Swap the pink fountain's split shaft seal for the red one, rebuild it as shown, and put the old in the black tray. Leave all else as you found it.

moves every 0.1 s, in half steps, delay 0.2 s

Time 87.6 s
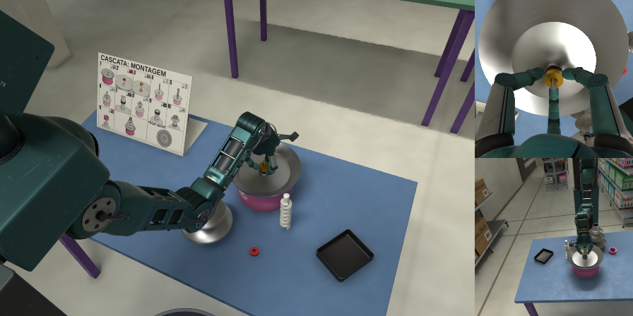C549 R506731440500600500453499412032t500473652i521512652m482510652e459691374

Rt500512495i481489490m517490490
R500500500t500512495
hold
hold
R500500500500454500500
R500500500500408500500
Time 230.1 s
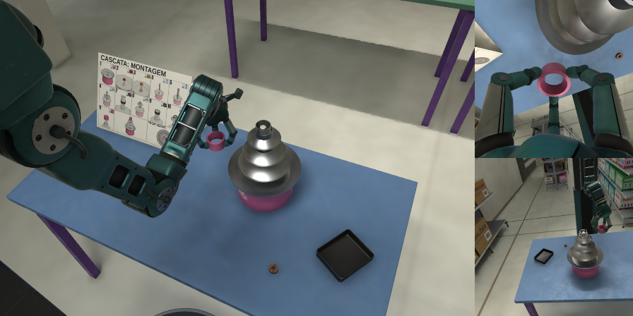C549 R474693437500600500510500400048t500468652i527516652m472516652e445656365

R582424506
R588444506499502502500
R588482508498504499500
R577514509498504499500
R548528506
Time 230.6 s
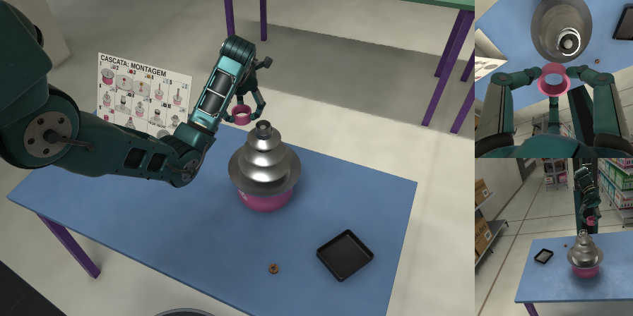C549 R495672439500600500508500400048t500468652i527516652m472516652e460645376

R522528504502502499500
R506528502
R501524498
R500514500
hold
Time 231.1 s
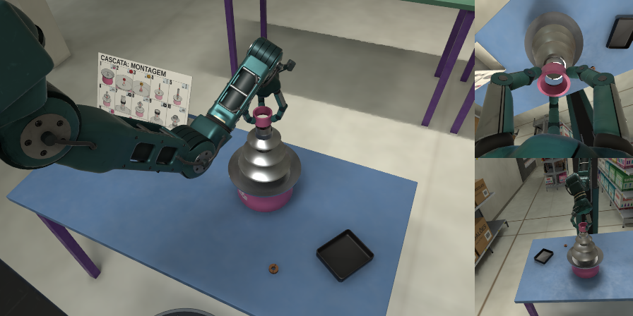C549 R506678440500600499506499400048t500468652i527516652m472516652e466642377

hold
hold
R497506497
R497512497
R497516497
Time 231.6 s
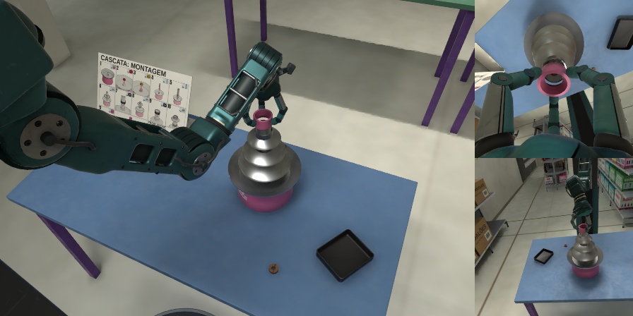C549 R507679440500600499506499400048t500468652i527516652m472516652e465642376

R498516499m518488492
R498518499m518488492
R498520499m518488493
R498516499m518488493
R498514499m518488493
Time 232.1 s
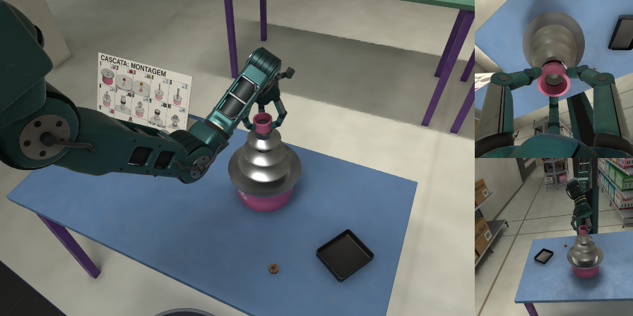C549 R506683440501600500506500400047t500468652i527516651m472516652e464644375

Rm518488493
Rm518488493
Rm518488493
Rm518488493
R496510499m518488493
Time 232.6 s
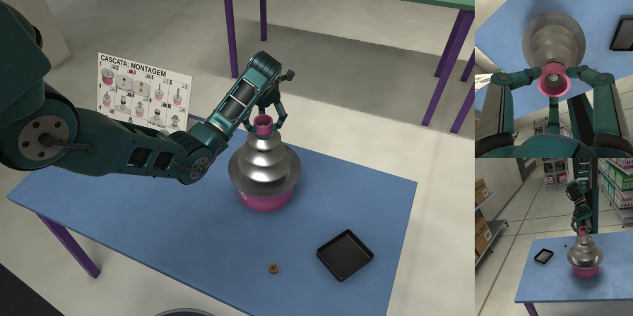C549 R507685440501600500506500400047t500468652i527516651m472516651e464644375

R496508499i482489493m518488493
R496504499m518488493
R496500499m518488493
R496498499t500515494i482489492m518488492
Ri482489492m518488492
R496498499i482489492m518488492
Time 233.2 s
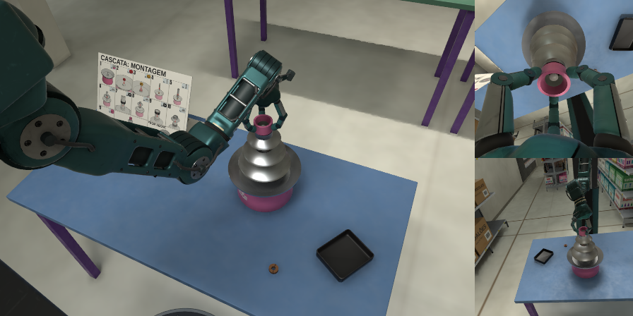C549 R506684440500600500506500400048t500468652i527516652m472516652e464644375

Ri482489492m517488492
Ri482489492m517488492
Rt500511496i486491495m513491495
Rt500504499i495497499m505497499
Rt500499500i501500500m499500500
Rt500499500m499501500
R498496499t500498500i501501500m498501500
R498486499t500498500i501501500m498501500
R500474500t500495500i505503500m495503500
R500466500t500490500i510506500m492505500
R501464498
R502462488500506500500i506503500m494503500
